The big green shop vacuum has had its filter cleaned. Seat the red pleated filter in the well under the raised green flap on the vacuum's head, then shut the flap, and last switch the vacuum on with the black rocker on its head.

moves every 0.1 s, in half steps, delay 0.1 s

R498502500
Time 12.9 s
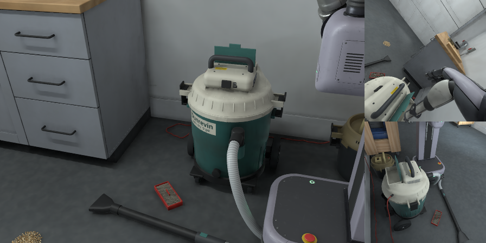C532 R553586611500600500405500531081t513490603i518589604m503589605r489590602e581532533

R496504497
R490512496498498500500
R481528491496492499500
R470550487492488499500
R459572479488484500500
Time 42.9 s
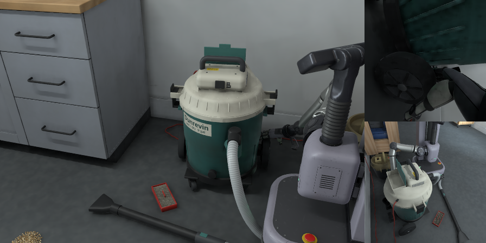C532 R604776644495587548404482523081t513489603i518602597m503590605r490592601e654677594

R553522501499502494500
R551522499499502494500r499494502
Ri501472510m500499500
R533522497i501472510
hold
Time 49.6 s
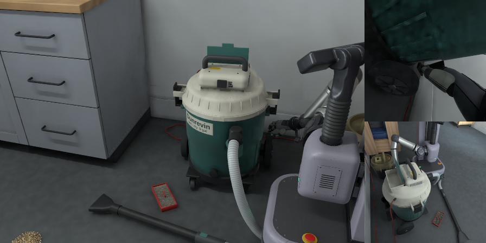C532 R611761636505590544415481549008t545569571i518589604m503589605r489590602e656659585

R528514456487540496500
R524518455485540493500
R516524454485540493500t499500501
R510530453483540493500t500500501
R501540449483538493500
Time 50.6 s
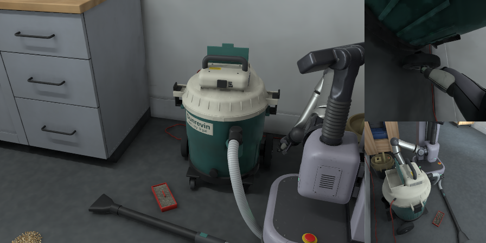C532 R616774613529595509460504592009t544568572i518589604m503589605r489590602e645663594

R436536424480534499500
R426526422482532499500
R420516423486526502500
R415508425487522504500
R417500429489516506500
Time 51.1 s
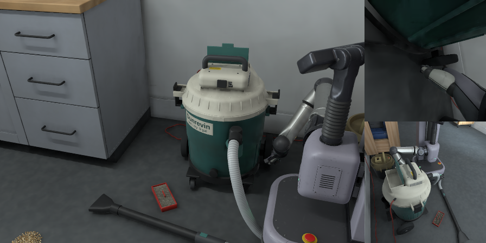C532 R602781595529595487485517597009t544568571i518589604m503589605r489590602e641683602

R418494431490512509500
R429492441492510509500t500500501
R441492453496506510500
R464496472
hold
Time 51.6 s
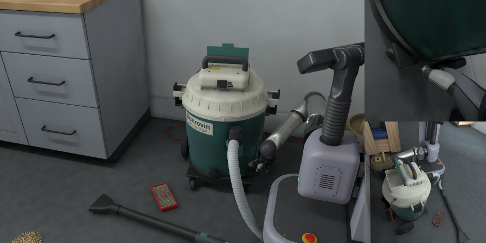C532 R584780581522595478494523597009t544568572i518589604m503589605r489590602e633700604

R494502497
R498502500
Rt500500499
hold
hold
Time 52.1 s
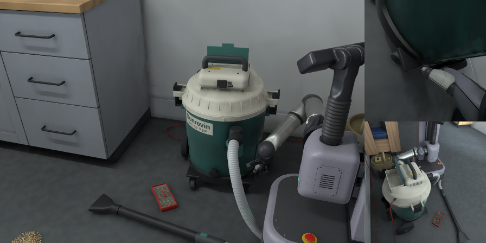C532 R582780579520595478494523597009t544568572i518589604m503589605r489590602e632702604

hold
R502502500
hold
hold
hold
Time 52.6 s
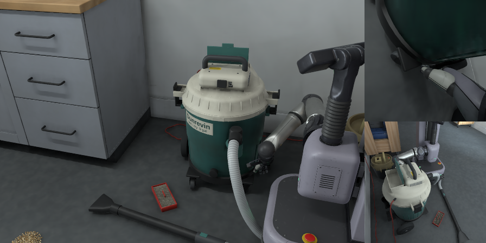C532 R583780579520595478494523597009t544568571i518589604m503589605r489590602e632701604

R482500489497496508500
R460498475497492516500
R438498461498486526500t500500501
R425500453501482533500e479546494
R418504447502484537500
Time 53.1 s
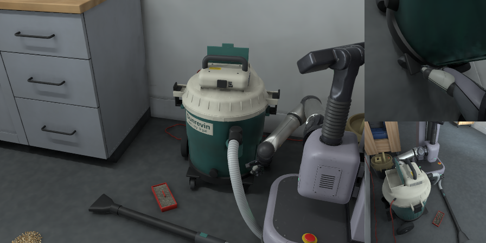C532 R578779577515596478489524596008t544568572i518589604m503589605r489590602e630704604

R416508445503486539500
R414510445501492539500
R414512447498496538500t500500499
R409516460492502533500e465558478
R405522474489504527500e466552476
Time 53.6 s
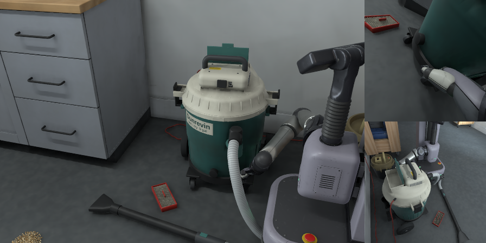C532 R557781564487597479472517595008t544568572i518589604m503589605r489590602e622718601

R403530485488502520500
R402538489491498519500
R408550494495492515500
R412558495502488513500
R415562500510482510500e457540466
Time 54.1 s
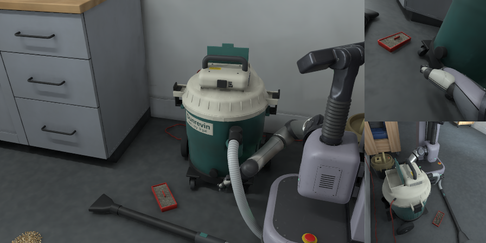C532 R537786560472592472470519593009t544568572i518589604m503589605r489590602e613729595

R414560504518478511500e455538464
R417554508525476510500e455532466
R421544513529474511500e452522470
R426532516533474510500t500500501e456516472
R430526516535474510500
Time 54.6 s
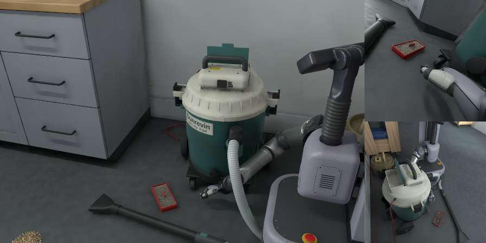C532 R516799561468592479453503588008t544568572i518589604m503589605r489590602e602737587

R434520517535474508500
R436518516535474508500
R438516516537476508500
R440512516537476508500t500500499
R442510517537478506500e465506470
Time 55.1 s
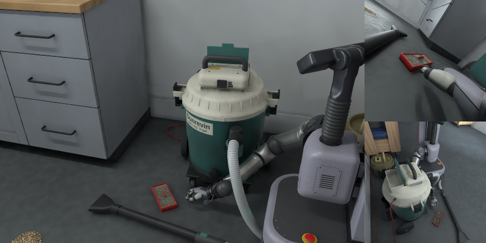C532 R500804565464593498437477574008t544568573i518589604m503589605r489590602e592739581

R444508517538478504500
R449506516536480504500
R453504514534480504500
R461502512528484503500
R470502509522488502500
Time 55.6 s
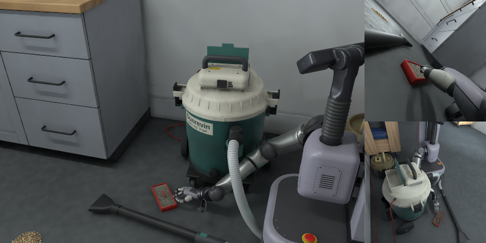C532 R488805569459590518427456553008t544568572i518589604m503589605r489590602e583739575

R483502505514494502500
hold
hold
hold
Rt500500501
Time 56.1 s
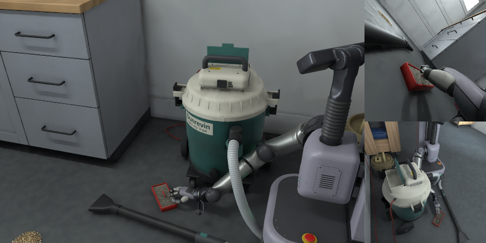C532 R484805570457587525425450544008t544568572i518589604m503589605r489590602e580739572

hold
hold
R502506502
hold
Rt500500499
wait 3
R496506497494494499500
R494510497488490498500
R492514499484486499500
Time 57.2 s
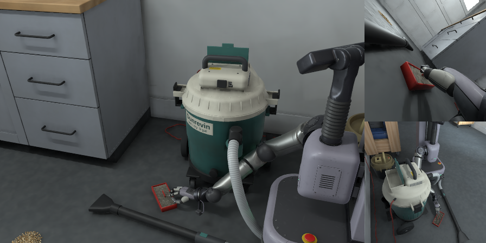C532 R484805570457587524425451544008t544568572i518589604m503589605r489590602e580739572

R494514499484488499500
R496512499488492500500
R498506498494496499500
hold
Rt500500501
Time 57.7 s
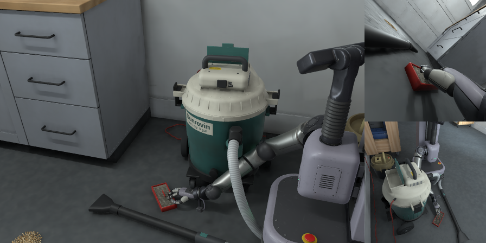C532 R483807570456589512421455543008t544569572i518589604m503589605r489590602e581738573

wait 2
R500504500
R500506500
R509508495500498502500t500500499
R518508491501496504500
R531506485503498505500
R536506478503500505500
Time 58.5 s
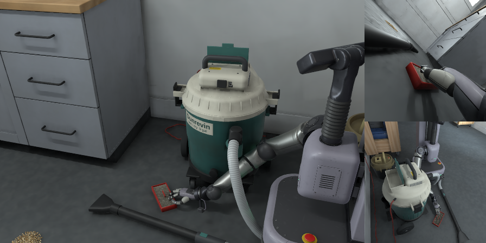C532 R484808569455589511421455542008t544569572i518589604m503590605r489590602e582738574

R539504472502506502500
R540504470500512498500
R536502470495518491500
R529500471492522485500
R522498475489522482500
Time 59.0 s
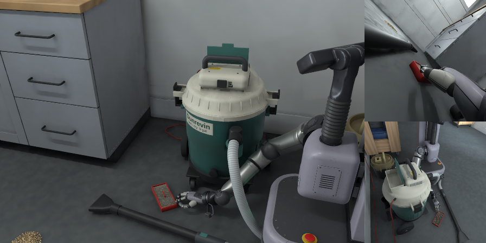C532 R493808563455588514424454546008t544568572i518589604m503590605r489590602e586740576

R520500477487520480500
R518500479487520480500
R518500477485520479500t500500501
R520496477485518481500
R524496478483516481500
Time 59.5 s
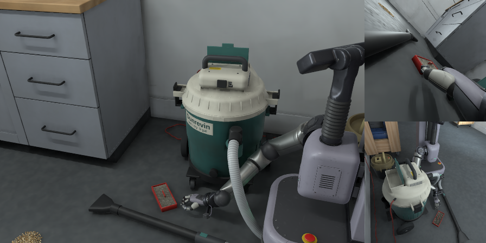C532 R498808559469594512427468561008t544569572i518589604m503589605r489590602e585740575

R530498481483512479500
R534498479483508479500
R534500481485500483500t500500499
R531502487488494488500
R519504493
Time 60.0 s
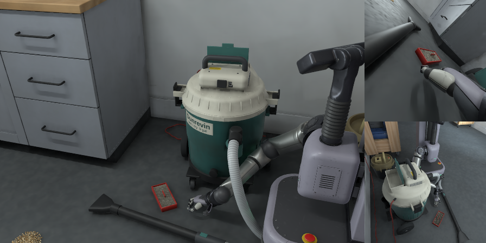C532 R505806553486599501430490571008t544569572i518589604m503589605r489590602e586739577

hold
R502504498
hold
hold
hold
R500502502e503506505
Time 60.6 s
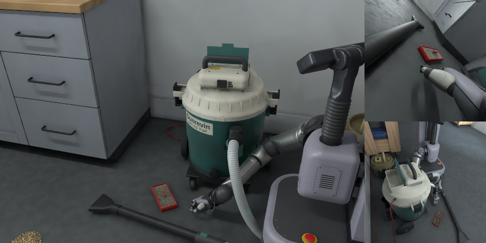C532 R508807552489599497428494569008t544568572i518589604m503589605r489590602e587738579

Re505514509
R500502500e504522513
Rt500500501e503526517
Re501526516
Re502526514
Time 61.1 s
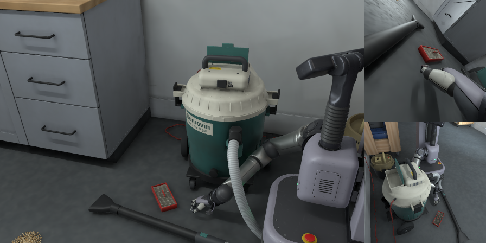C532 R508807552489599497428494569008t544569572i518589604m503589605r489590602e587741580

Re502522513
R500504500t500500499e503518509
Re501510506
hold
hold
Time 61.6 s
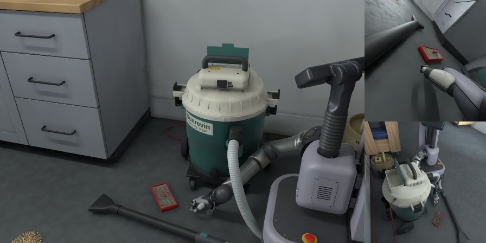C532 R508807552489599497428494569008t544569572i518589604m503589605r489590602e588746583

hold
R488500508508506501500
R477496516517512505500
R465492526524516512500
R458490531529516519500
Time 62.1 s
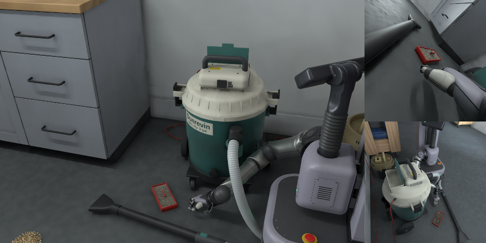C532 R505806554487599504432488572008t544569572i518589604m503589605r489590602e586746581

R455488537532510526500
R455490539533500530500e488506486
R457500537531490530500e497506491
R455508535528480527500e501504496
R448512532522472524500t500499501
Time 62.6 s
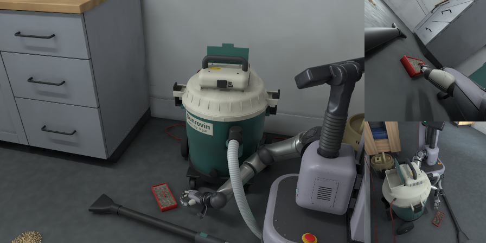C532 R495803563467590527439458567008t544569572i518589604m503589605r489590602e582747577

R438512530517468519500
R430510531510472514500
R427506536505480507500
R430504543
R435504548500496502500
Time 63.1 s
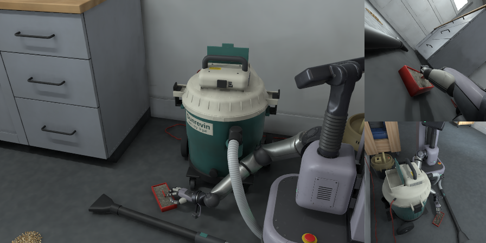C532 R480805571452583528433444549009t544568573i518589604m503589605r489590602e578746575

R450504546t500501499
R465504541
R479504527
hold
hold
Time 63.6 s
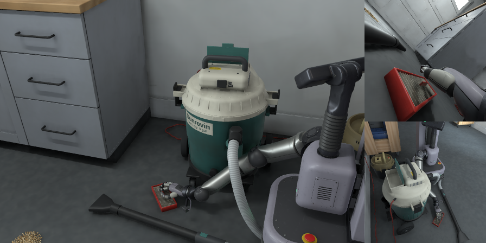C532 R471805579451583527433444548008t544569572i518589604m503589605r489590602e571744570

hold
R498508502498500498500
R495512503497498495500
R495518503497498493500
R497518504495498493500
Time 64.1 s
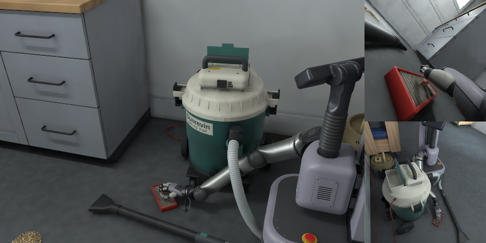C532 R470806580452584526432445549008t544569572i518589604m503589605r489590602e571744569

Rt500499501
R500508500499500496500
R505504495498502498500e508506503
R514504490498506498500
R523502484499508496500
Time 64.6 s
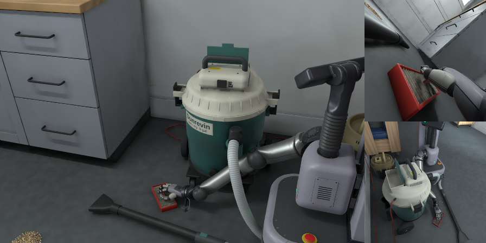C532 R470808580454586524430449550009t544568572i518589604m503589605r489590602e570744568

R532500479497510493500t500500499
R541500473497512493500
R550500468495512493500
R555500463495512493500
R557498461493512491500
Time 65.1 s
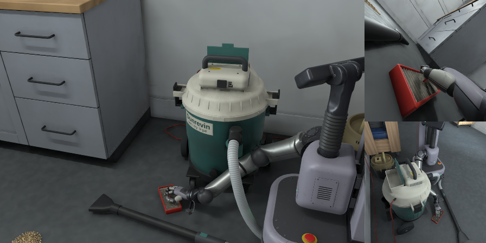C532 R479807574460588525433453557009t544568572i518589604m503590605r489590602e575745572

R558498457493510491500e529508521
R560498457491508490500
R561498462490506488500m499498500
R563496464490504488500m499498501
R564496468488500486500t500501500m499498501
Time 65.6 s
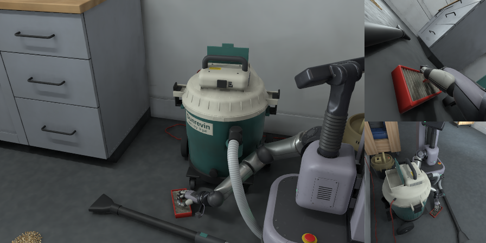C532 R493806565468592522434462564009t544568572i518589604m503590605r489590602e581746578

R566496471488496486500r501501500e537496533
R565494475489492484500t500500501e541492535
R565494477489488484500m500499500r501501501e541490535
R560494482489488484500m501499499r501500501
R553496487488488486500m501500499r500499500
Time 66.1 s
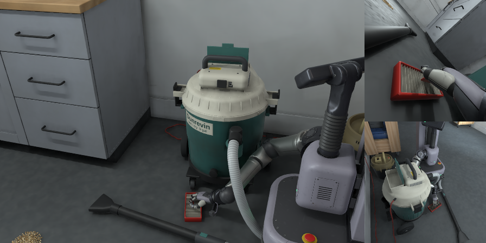C532 R508805558478597512427475564008t544568572i518589604m503589606r490591602e588745585

R542496489490488488500m501501498
R534498492493490491500t500500499
R519498495m500501500
Rm499500501
R502502500
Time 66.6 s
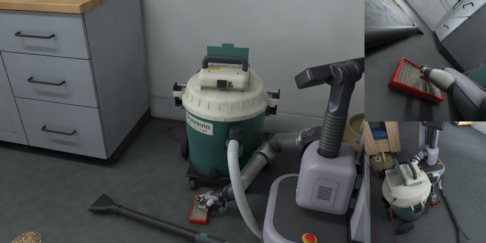C532 R516803556484599505421484559009t544568572i518589604m504591604r490590602e594741590

Rm499498501
Rm499498502
R498502500m499497502
R491496507500500498500m499497502
R482490513502500498500m499497501
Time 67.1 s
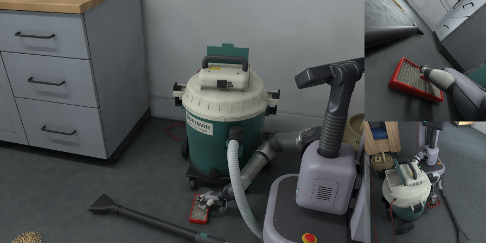C532 R516803556484599505421484559009t544568572i518589604m503590606r490590602e594741590

R478486523507500497500m500498499
R480486525509500497500m501501498
R484490520509500497500t500500501m501502499
Rm501503499
hold
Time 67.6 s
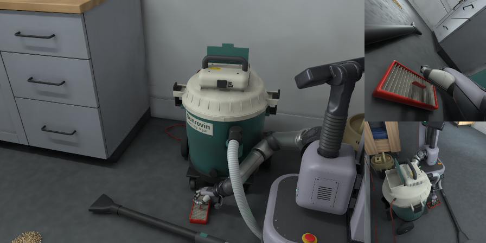C532 R513800560486599510421483558008t544568572i518589604m503588606r490590602e592739591

Rm500501500
hold
Rt500500499e508506499
Re517520495
Re524532490
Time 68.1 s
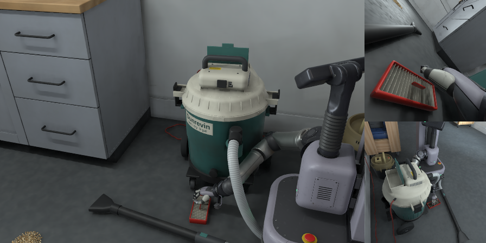C532 R512800560486599510421483558009t544568572i518589604m503590605r490590602e592739590

Re529540485
Re532542481
Re532544477
Re528538478
hold
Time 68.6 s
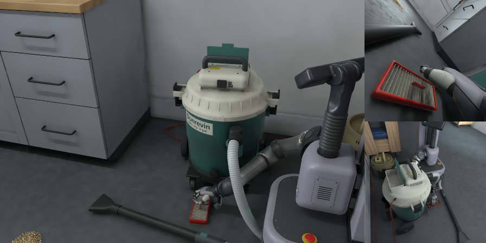C532 R512800561487599510421483558009t544568572i518589604m503590605r490590602e597748587

hold
hold
hold
R496498501498494498500t500485516i500493501m500492500r500492500
R493492505497486495500t485465529i500488501m500488500r500488500
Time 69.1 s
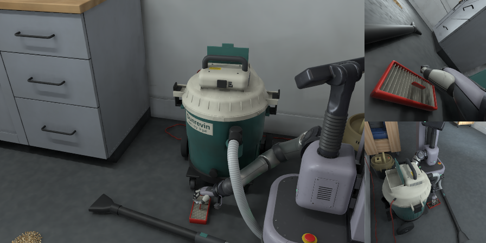C532 R512800560486599510420483558009t544568572i518589604m503590605r490590602e599751585

R490488509497480495500t468455530i500487501m500489500r500488500
R490490509497478495500i500488500m500488500r500488500
R488496508495478493500i500488500m500488500r500488500
R489500506495478493500t493483501i500489500m500488500r500488500e504486513
R491502507497480493500t498487500i500488500m500488500r500488500e505490509
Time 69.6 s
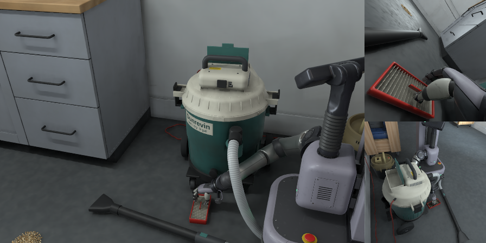C532 R510798562490599505412488546034t513523605i517569605m503570606r490570602e599747588

R493506505497484495500t499494500i500493500m500489500r500490500
R495514503t500506500i500494500m500494500r500495500
R498520502t500500499i500498500m500499500r500496500
R500522500t501510498i500492499m500496499
R500518498t500504500i500498500m500498500
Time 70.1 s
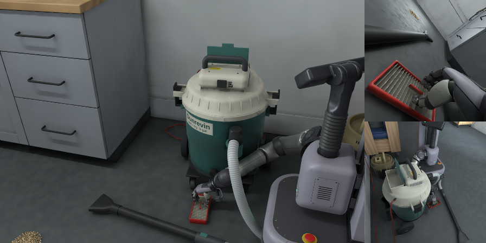C532 R509800563492600503408491538030t513516605i517559606m504560606r490559602e600745589

R500512498t501512498i500494499m500497499
R500508500t500500501i500502500m500501500
Rt499499500m500501500
hold
hold
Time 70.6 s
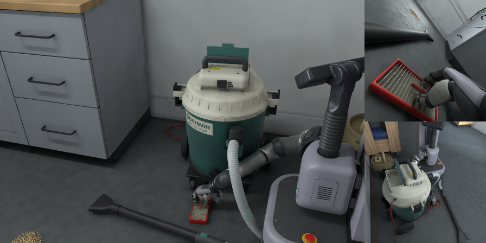C532 R509802563492600503408491538021t513524604i517556605m504558605r490557602e600746589

Rt500503500i500496500m500495500r499495500
hold
Ri500496500m500495500r500495500
Rt499503500i500495500m500495500r500494500
Rm500495500r500494500
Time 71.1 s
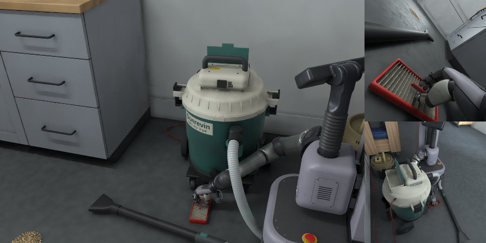C532 R509802563492600503408491538014t513526604i517553605m504553605r489552602e600746589

Rt500503500i500495500m500495500r500494500
Rt500503500i500495500m500495500r500494500
Rt500503501i500495500m500500499r500495500
Rt500503500i500495500m500501499
Rt500504500i500495499
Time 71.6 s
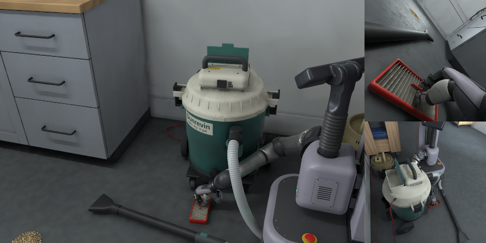C532 R509802563492600503408491538005t513529605i517546606m503549605r489543603e600746589

Rt500506500i500499499
hold
Rt500504499i500495499m500499500r500499500
Rt501512495i499489497m500497499
R504498499t502520490i499484493m500494497
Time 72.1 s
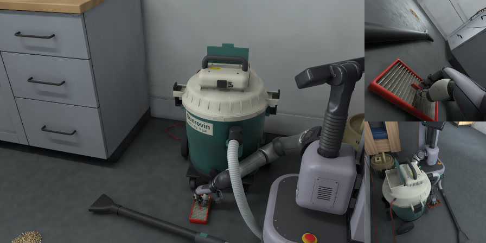C532 R509802563492600503408491538002t513533605i518545606m503549605r489542603e600746589

R513486494t503522489i498484492m500494497
R522478490502496500500t504522489i500483492m500493497r500498500
R527476484506488503500i501482492m500494498
R532476481511478506500t504521490i498483493
R534474477513470506500m501494498e533484520
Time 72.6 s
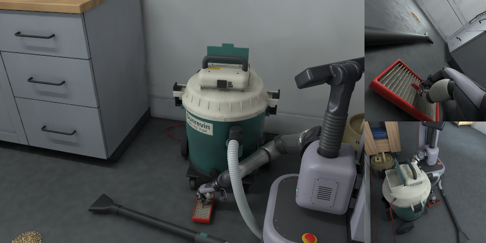C532 R513798561490599504407489534000t512535604i517545606m503548604r489540603e602744591

R538472478516464503500
R542468481518464499500
R544458479519466497500
R546444477515474494500
R549434476507484493500
